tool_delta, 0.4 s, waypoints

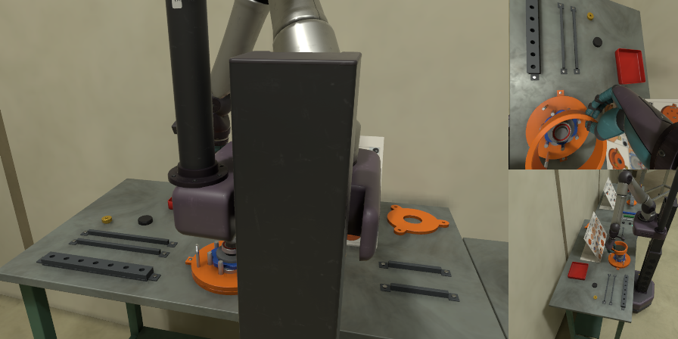R -99 421 905, 29 88 -38, -53 48 70, 8, tips 14 33 124, 24 55 125, 6 57 125, -10 43 56, -22 42 51. Base. Camera 586, -1 36 93, 100 1 0

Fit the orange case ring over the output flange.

R498524568501511523492t501519493i499494498m499490495r500499500l501500500 B500500500
